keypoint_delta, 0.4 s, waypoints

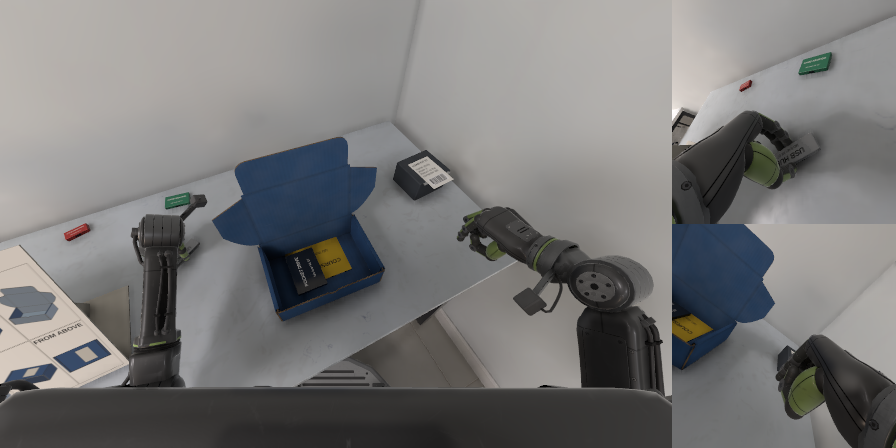R 263 455 282, -19 91 38, -41 -42 81, 0, tips 21 44 81, 17 48 124, 6 43 74, -10 40 66, -22 39 60. L -413 602 325, 0 100 0, 90 0 -44, 24, tips 15 -25 124, 23 -64 126, 6 -65 125, -10 -41 58, -21 -41 53. Base. Head 0 55. Camera 1417, 0 82 57, 100 0 0

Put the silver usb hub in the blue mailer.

R500500500500500500500500500t500500500i500500500m500500500r500499500l500499500 L500484501487501506513501493t502476492i498513495m500511496r499499498l500499498 B500500500
